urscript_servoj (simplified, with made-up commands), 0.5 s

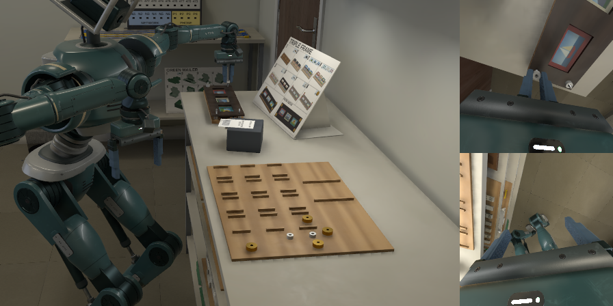R joints 118 72 -100 131 -73 97 -95, 320 -273 939, 0 0 -100, -44 -90 0, 110. L joints 79 106 -82 50 -86 90 -108, 132 793 867, 0 0 -100, -79 -62 0, 15. Torso joints 282. Base. Camera 977 -1362 1513, -33 86 -39, 93 37 3
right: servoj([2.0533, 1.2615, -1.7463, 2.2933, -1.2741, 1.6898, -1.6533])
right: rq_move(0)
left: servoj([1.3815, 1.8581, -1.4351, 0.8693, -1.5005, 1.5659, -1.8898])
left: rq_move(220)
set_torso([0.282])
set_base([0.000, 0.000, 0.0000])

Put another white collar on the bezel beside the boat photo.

right: servoj([2.0541, 1.2621, -1.7457, 2.2929, -1.2731, 1.6908, -1.6541])
left: servoj([1.3782, 1.8568, -1.4321, 0.8613, -1.5010, 1.5702, -1.8962])
left: rq_move(236)
set_base([0.000, 0.000, 0.0001])
